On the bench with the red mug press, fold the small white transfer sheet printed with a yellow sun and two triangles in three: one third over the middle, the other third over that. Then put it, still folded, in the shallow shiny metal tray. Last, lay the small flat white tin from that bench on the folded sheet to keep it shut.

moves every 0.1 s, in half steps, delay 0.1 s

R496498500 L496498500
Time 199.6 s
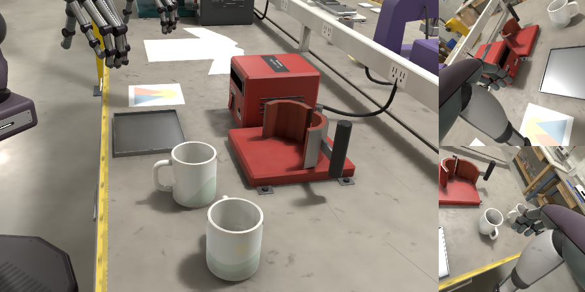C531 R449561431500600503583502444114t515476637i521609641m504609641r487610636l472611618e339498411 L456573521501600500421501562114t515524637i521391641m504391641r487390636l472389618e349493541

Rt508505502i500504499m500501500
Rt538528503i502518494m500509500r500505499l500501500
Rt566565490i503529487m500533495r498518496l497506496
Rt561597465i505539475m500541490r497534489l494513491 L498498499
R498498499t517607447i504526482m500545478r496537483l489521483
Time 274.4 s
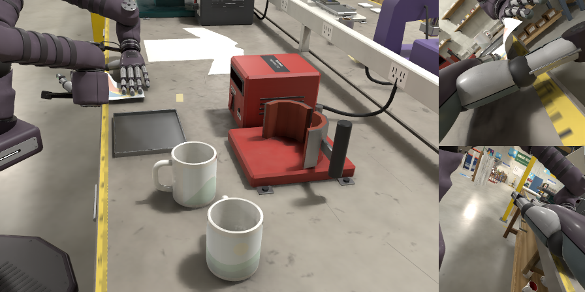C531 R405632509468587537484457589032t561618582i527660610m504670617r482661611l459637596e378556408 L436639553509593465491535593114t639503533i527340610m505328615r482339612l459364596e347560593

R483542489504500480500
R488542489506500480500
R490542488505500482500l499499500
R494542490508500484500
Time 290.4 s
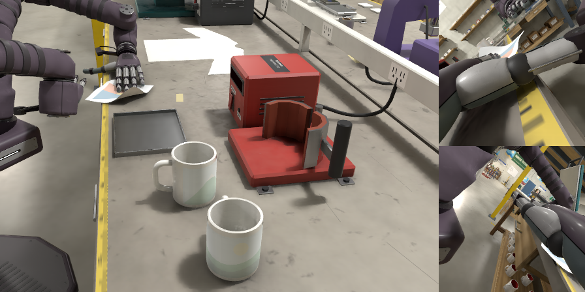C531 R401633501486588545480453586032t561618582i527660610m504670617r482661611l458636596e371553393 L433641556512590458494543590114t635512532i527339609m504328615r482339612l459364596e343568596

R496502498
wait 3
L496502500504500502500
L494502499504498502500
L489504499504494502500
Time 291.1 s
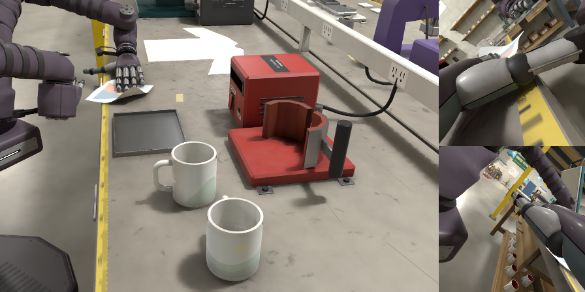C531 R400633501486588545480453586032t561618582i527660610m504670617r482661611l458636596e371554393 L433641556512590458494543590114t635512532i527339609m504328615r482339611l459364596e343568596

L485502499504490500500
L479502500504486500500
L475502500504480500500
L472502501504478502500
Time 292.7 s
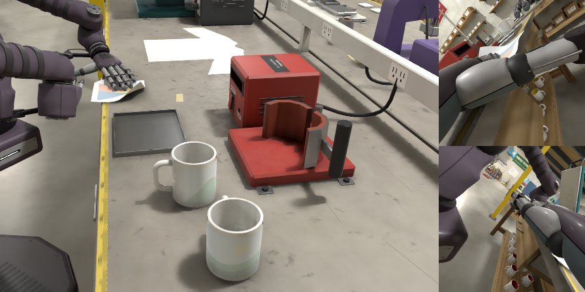C531 R400633501486588545480453586032t561618582i527660610m504670617r482661611l458636596e371554393 L421641557526590466462542582114t635512532i527339608m504328615r482338611l459364596e319560585

hold
L497498501
L497492501
L497484501505500503500
L497476501506500505500
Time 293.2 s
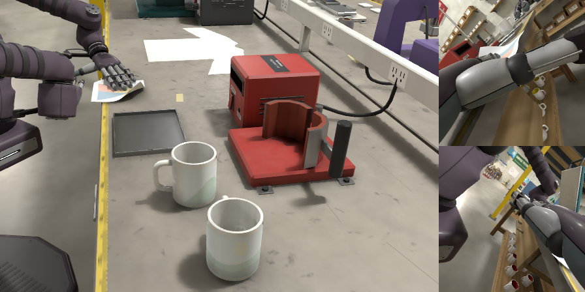C531 R400633501486588545480453586032t561618582i527660610m504670617r482661611l458636596e371554393 L420641557526590466461542582114t635512532i527340609m504328616r482339612l459364596e318559584

L498468504506504505500
L503462508504508505500
L507464517504518502500
L513470523502528501500
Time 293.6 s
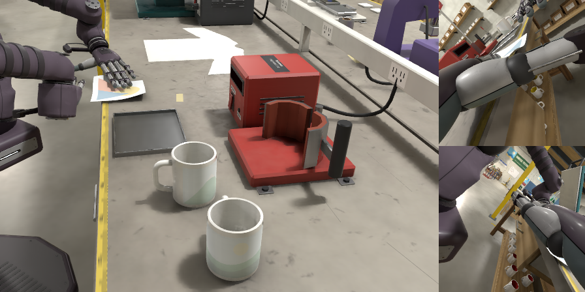C531 R400633501486588545480453586032t561618582i527660610m504670617r482661611l458636596e371554393 L420636558523592468462539584114t635512532i527340610m504329616r482341615l459364596e320555583

L498500499500500500500
hold
hold
L495502493
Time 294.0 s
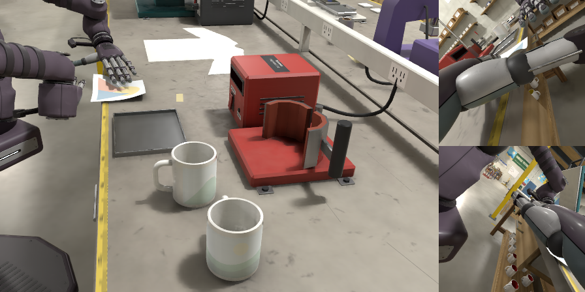C531 R400633501486588545480453586032t561618582i527660610m504670617r482661611l458636596e371554393 L421636559521592468464538585114t635512532i527340610m505329616r482341615l459364596e320556583

hold
hold
L500494500500502500500
L504488505500508500500
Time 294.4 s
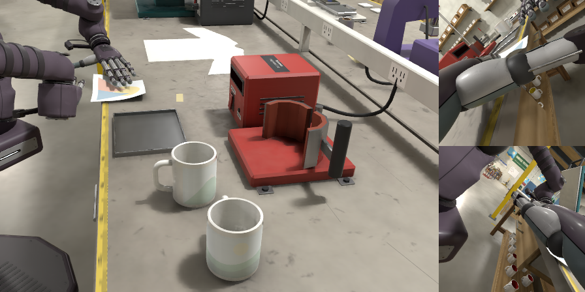C531 R400633501486588545480453586032t561618582i527660610m504670617r482661611l458636596e371554393 L421636558522592468463538585114t635512532i527340610m505329616r482341615l459364596e320555583

L512484511498518499500
L520482517497528496500
L526490518497536496500
L528502515496542498500
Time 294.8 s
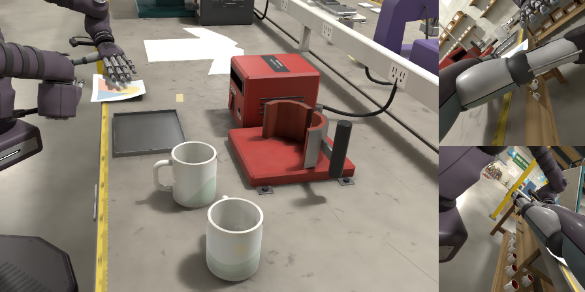C531 R400633501486588545480453586032t561618582i527660610m504670617r482661611l458636596e371554393 L423633560519591465474540588114t635512532i527340610m505329616r482341615l459364596e325558587

L526512511498538499500
L519518508497532501500
L511514506
hold
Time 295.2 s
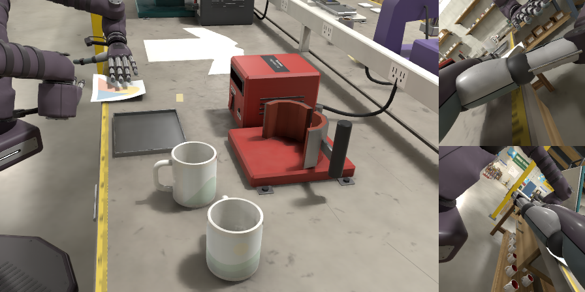C531 R400633501486588545480453586032t561618582i527660610m504670617r482661611l458636596e371554393 L427636562513591460490541591114t635512532i527340610m505329616r482341615l459364596e335564593

L502504501500504500500
hold
hold
hold
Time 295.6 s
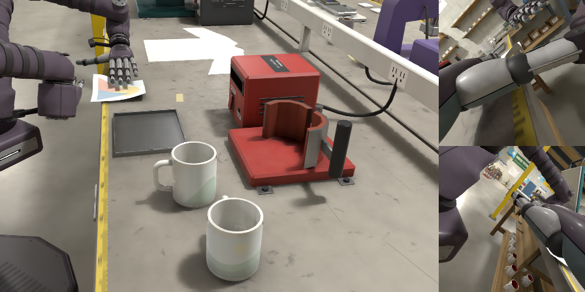C531 R400633501486588545480453586032t561618582i527660610m504670617r482661611l458636596e371554393 L427636562512591460492541591114t635512532i527340610m505329616r482341615l459364596e336565593

L496502500
L495504502501500498500
L493510501501498498500
L491514500
L492514498499498497500
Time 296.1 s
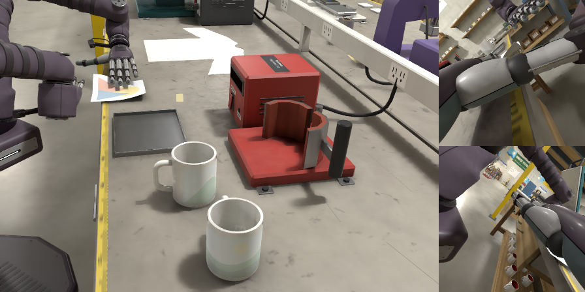C531 R400633501486588545480453586032t561618582i527660610m504670617r482661611l458636596e371554393 L427637562512591460492541591114t635512532i527340610m505329616r482341615l459364596e336565593

L494514499499498497500
hold
hold
hold
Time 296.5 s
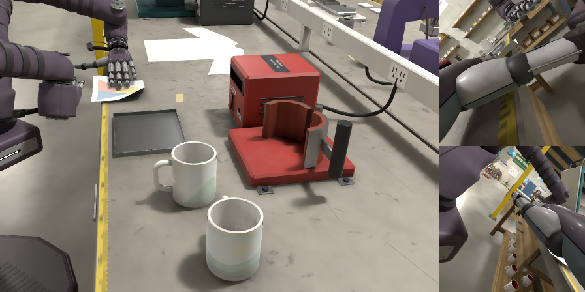C531 R400633501486588545480453586032t561618582i527660610m504670617r482661611l458636596e371554393 L426639562514591460491542591114t635512532i527340610m505329616r482341615l459364596e334567594

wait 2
L498500499
L498502499
L498504499
L498504499
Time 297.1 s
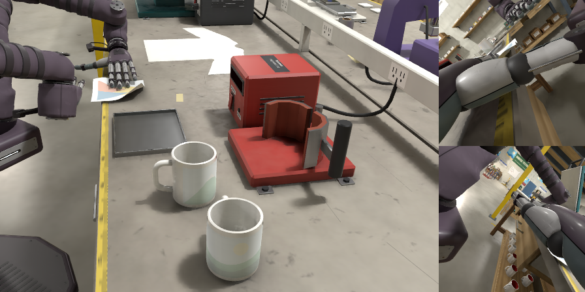C531 R400633501486588545480453586032t561618582i527660610m504670617r482661611l458636596e371554393 L426640562514591460491542591114t635512532i527340610m505329616r482341615l459364596e334567594

hold
hold
hold
R496506500
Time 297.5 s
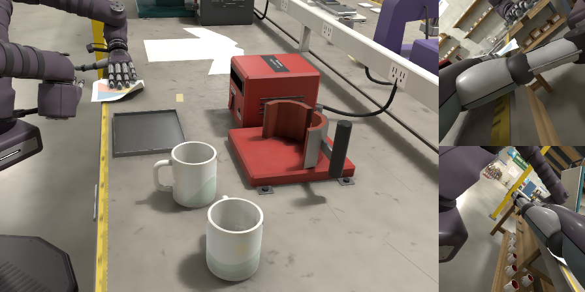C531 R400633501486588545480453586032t561618582i527660610m504670617r482661611l458636596e371554393 L426640562514590460491542590114t635512532i527340610m505329616r482340613l459364596e334567594

R495512502 L498500499
R492524503502500501500 L498502499
R494534503
R495544504504500500500
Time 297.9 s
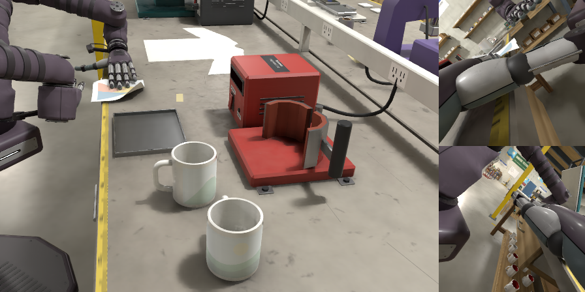C531 R400636501485588545480453586032t561618582i527660610m504670617r482661611l458636596e371555393 L426641562514590459491542590114t635512532i527340610m505329616r482340613l459364596e334567594

R498550504 L498502499
R500556504
R503560504 L498502499
R510556507
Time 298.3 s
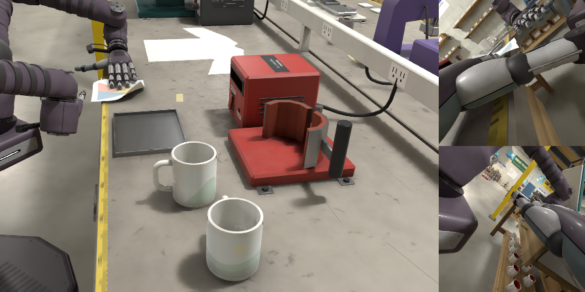C531 R400645502485587547480451585032t561618582i527660610m504670617r482661611l458636596e375562393 L426641562514590459491542590114t635512532i527340610m505329616r482340613l459364596e334568594

R519548510 L498502499
R527528512
R530512511 L498502499
R525496509
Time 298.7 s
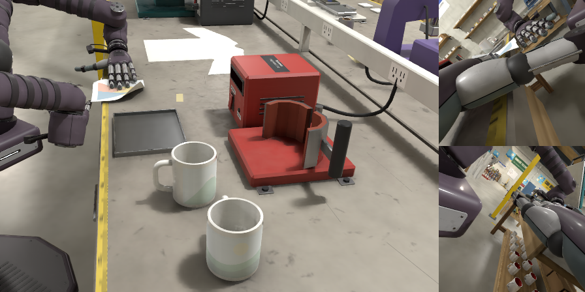C531 R403650504485587547480451585032t561618582i527660610m504670617r482661611l458636596e379567395 L426641562514590459491542590114t635512532i527340609m505328616r482339612l459364596e334568594

R520488506 L498502499
R510488503
hold
R500494500 L498504499504500500500
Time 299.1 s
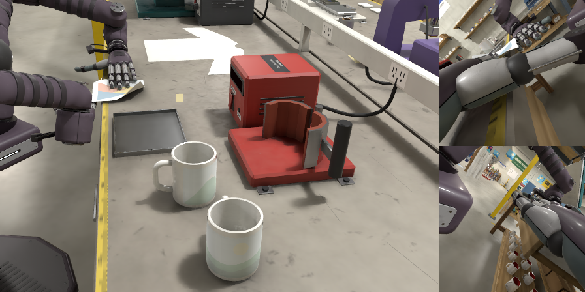C531 R405649505485587547480451585032t561618582i527660610m504670617r482661611l458636596e379567396 L426641562514590459491543590114t635512532i527340609m505328616r482339612l459364596e334568594

hold
L498502499
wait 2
R499496497 L498502499
R499492497499500502500
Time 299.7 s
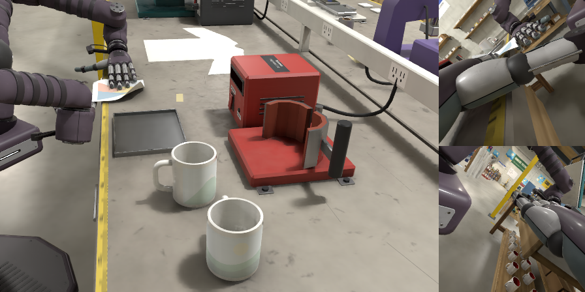C531 R406649505485587547480451585032t561618582i527660610m504670617r482661611l458636596e379567396 L426641563515590459491542590114t635512532i527339609m504328615r482339612l459364596e334568594

R499488497
R500482500
R500476500498500504500
R503470499500500504500
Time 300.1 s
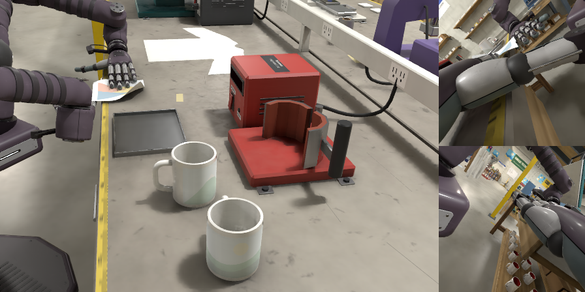C531 R406647504485587546480451585032t561618582i527660610m504670617r482661611l458636596e379566396 L426641563515590459491542590114t635512532i527339609m504328615r482339612l459364596e334568594

R502466501499500506500
R502466501498500508500
R502464501497500510500
R504466500496500512500
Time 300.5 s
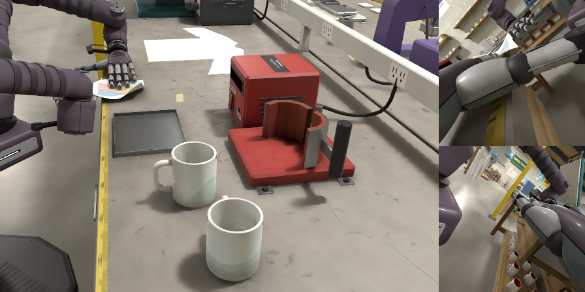C531 R406642505482587546482451586032t561618582i527660610m504670617r482661611l458636596e378563397 L426641563515590459491542590114t635512532i527339609m504328615r482339612l459364596e334568594

R509468500497500514500
R511470501496500516500
R516472504496500516500
R518474505497500514500
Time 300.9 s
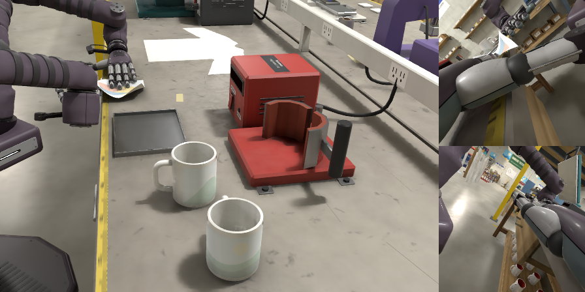C531 R407637505474586544486452587032t561618582i527660610m504670617r482661611l458636596e378561400 L426641563515590459491542590114t635512532i527339609m504328615r482339612l459364596e334568594

R520482504497500510500
R520488504
R516494504
R512496502
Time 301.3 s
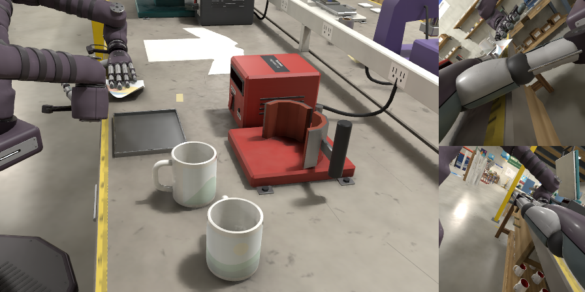C531 R411634506471586543488453587032t561618582i527660610m504670617r482661611l458636596e379561403 L426641563515590459491542590114t635512532i527339608m504328615r482339612l459364596e334568594

R507498499
hold
hold
hold
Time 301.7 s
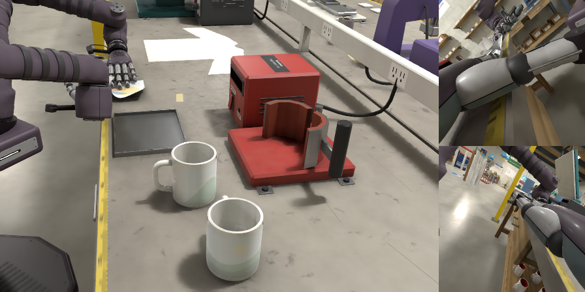C531 R412634506471586543488453587032t561618582i527660610m504670617r482661611l458636596e379561403 L426641563515590459491542590114t635512532i527339609m504328615r482339612l459364596e334568594

hold
R494500499
R487500500501498498500
R479504500502496496500
R477510501503496495500
R474520502504496488500
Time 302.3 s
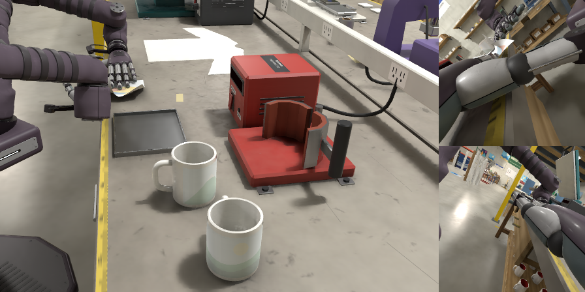C531 R410635506471586543487452587032t561618582i527660610m504670617r482661611l458636596e379561402 L426641563515590459491542590114t635512532i527339609m504328615r482339612l459364596e334568594

R471530503504496484500
R474536507505494482500
R478540507505494482500
R486542506506496485500
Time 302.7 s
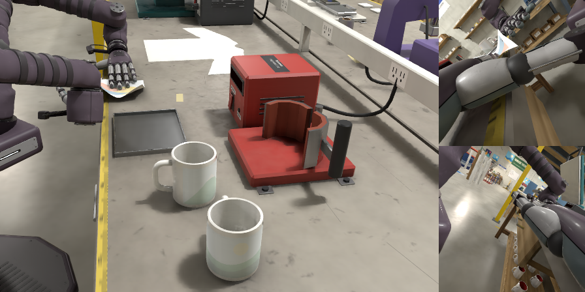C531 R406639507476587544481452586032t561618582i527660610m504670617r482661611l458636596e379563401 L426641563515590459491542590114t635512532i527339609m504328615r482339612l459364596e334568594

R491542504505498487500 L499504497
R494540503503498490500
R497534505502498492500 L498502499
R499526502 L498502499
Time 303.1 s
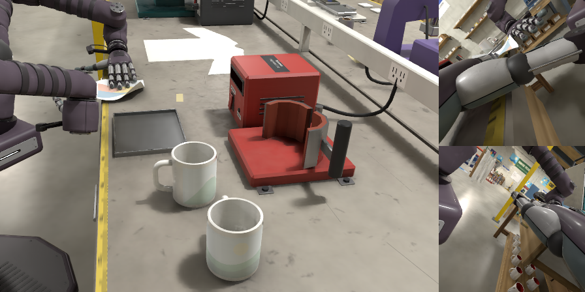C531 R405646507482587545476451584032t561618582i527660610m504670617r482661611l458636596e381567400 L426641562515590459491543590114t635512532i527339608m504328615r482339612l459364596e334568594

R500520500e505508507
hold
hold
hold
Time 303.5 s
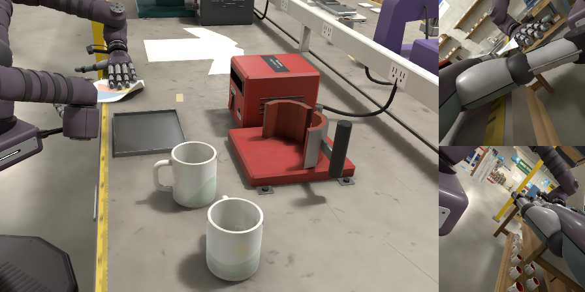C531 R405649508483587546475451584032t561618582i527660610m504670617r482661611l458636596e381568401 L426641562515590459491543590114t635512532i527339608m504328615r482339612l459364596e334568594

hold
L498496499
L498488499505500503500
L498476499505502503500
L500468496505502503500
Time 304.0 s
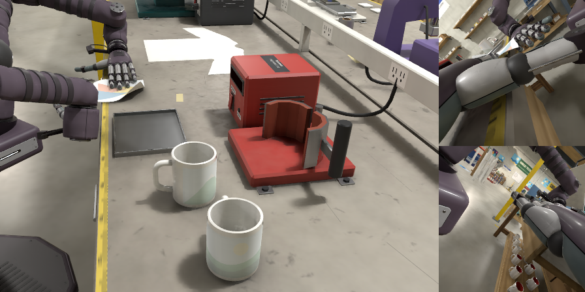C531 R406650508483587546475451584032t561618582i527660610m504670617r482661611l458636596e381568401 L426641563514590460491542590114t635512532i527340609m504329616r482340613l459364596e334567594

L505464487504504502500
L508470477
L510482469502504501500
L498500499500500500500
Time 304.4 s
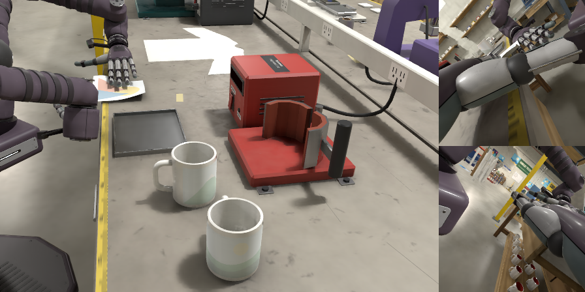C531 R406649508483587546475451584032t561618582i527660610m504670617r482661611l458636596e381568401 L427636561513591461492540591114t635512532i527340610m504329616r482341614l459364596e335564593

hold
hold
L495500506
hold
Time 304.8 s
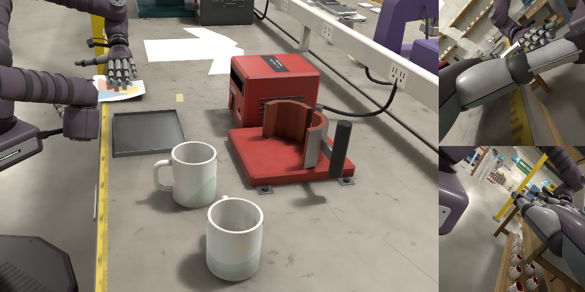C531 R406649508483587545475451584032t561618582i527660610m504670617r482661611l458636596e381568401 L426637561513591461492540591114t635512532i527340610m504329616r482341614l459364596e335564593

hold
L500494491
L503488481498502499500
L504492471
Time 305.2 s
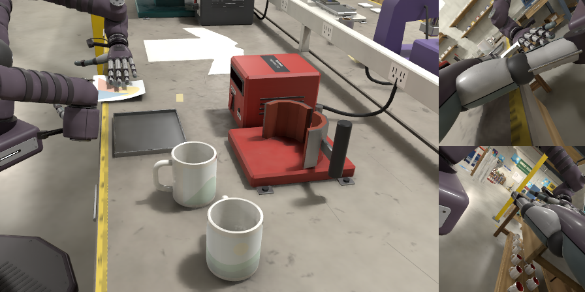C531 R406649508483587546475451584032t561618582i527660610m504670617r482661611l458636596e381568401 L426636561513591461492540591114t635512532i527340610m504329616r482341614l459364596e335564593

L504504466497502496500
L502512470
hold
L498506490500500500500
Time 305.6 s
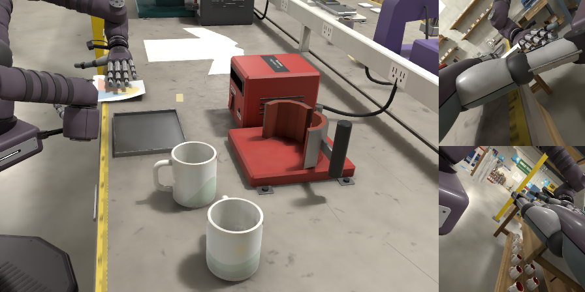C531 R406649508483587546475451584032t561618582i527660610m504670617r482661611l458636596e381568401 L427637556513591460493541591114t635512532i527340610m504329616r482341614l459364596e335564593

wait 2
L498498499
hold
L498500499
L500504500
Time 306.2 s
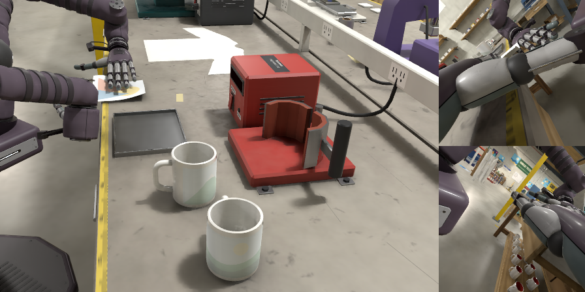C531 R406649508483587546475451584032t561618582i527660610m504670617r482661611l458636596e381568401 L427637556513591460493541591114t635512532i527340610m504329616r482341614l459364596e335565593

L500508500
L500510500
L500512500
L501512498
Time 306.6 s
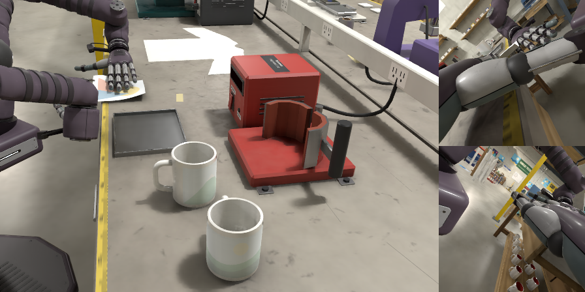C531 R406649508483587546475451584032t561618582i527660610m504670617r482661611l458636596e381568401 L427639556513591460493541591114t635512532i527340610m504329616r482341614l459364596e336565593

L503512499
L503512499
L500512500
L500512500
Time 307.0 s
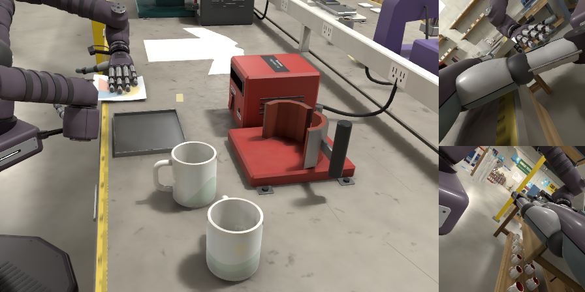C531 R406649508483587546475451584032t561618582i527660610m504670617r482661611l458636596e381568401 L428641556513591460493541591114t635512532i527340609m505329616r482340613l459364596e337566594

hold
hold
hold
hold
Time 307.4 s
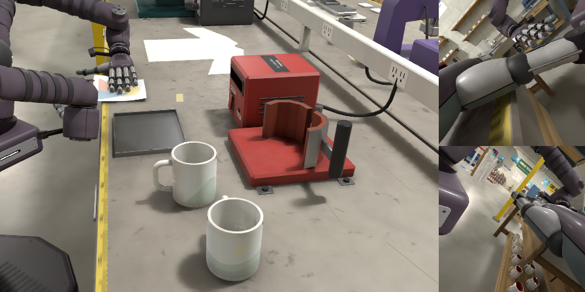C531 R406649508483587546475451584032t561618582i527660610m504670617r482661611l458636596e381568401 L428641556514590458494543590114t635512532i527339608m505327614r482338611l459364596e337568595

R499496502
R499494502
R498488504503500499500
R498484504504500502500
R498478504
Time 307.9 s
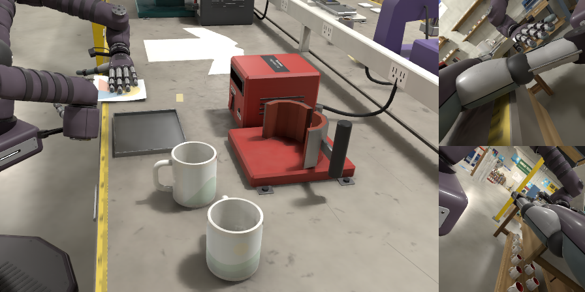C531 R406649508483587546475451584032t561618582i527660610m504670617r482661611l458636596e381568401 L428641556514590458494543590114t635512532i527339608m505327614r482338611l459364596e337568595

R498474504503500506500
R498470504
R497470501503500508500
R498470499500500509500
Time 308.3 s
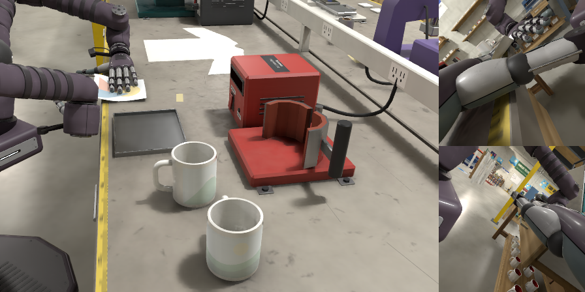C531 R405645509481586547477449583032t561618582i527660610m504670617r482661611l458636596e381567400 L428642556514590458494543590114t635512532i527339608m505327614r482338611l459364596e337568595

R501470498499500511500
R505470496496500512500
R508470493496500512500
R511470492495500513500
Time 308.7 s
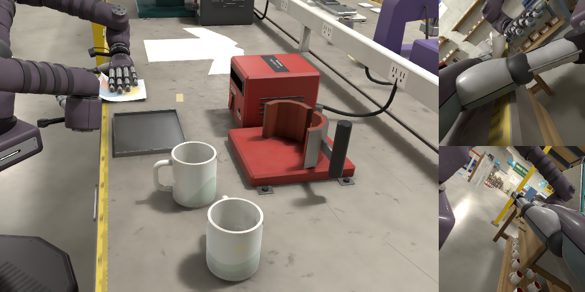C531 R406640509476585547479449583032t561618582i527660610m504670617r482661611l458636596e380565401 L428641556514590458494543590114t635512532i527339608m505327614r482338611l459364596e337568595

R511470492496500516500
R514472494495500513500
R516478495496500512500
R519484494
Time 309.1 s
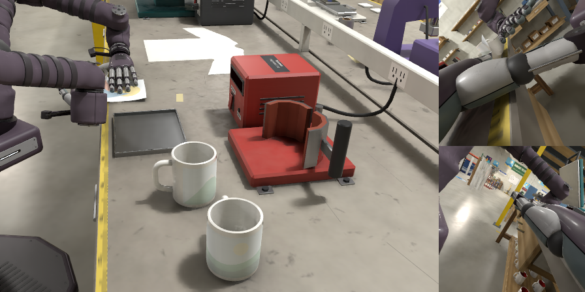C531 R407636508470584545483449584032t561618582i527660610m504670617r482661611l458636596e380563403 L428641556514590458494543590114t635512532i527339608m505327614r482338611l459364596e337568595

R519490494
R516494495
R511496497
hold
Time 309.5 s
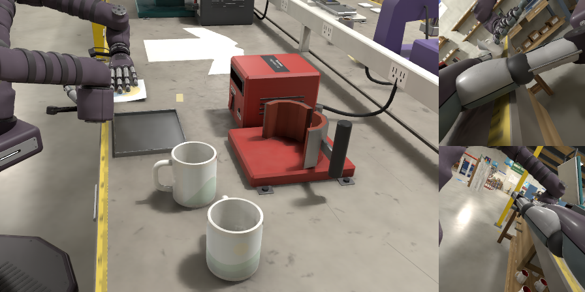C531 R410634507468584544484450585032t561618582i527660610m504670617r482661611l459636596e381564404 L428642556514590458494543590114t635512532i527338607m505327614r482338611l459364596e337568595

hold
Rl500500499
hold
hold
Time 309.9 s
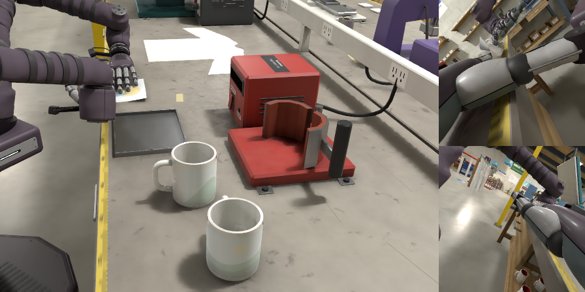C531 R411634507468584544484450585032t561618582i527660610m504670617r482661611l459636596e381564404 L428642556514590458494543590114t635512532i527338607m505327614r482338611l459364596e337568595

R501498498
R504498497
R506498497499500502500
R509498496
R513498493496500503500
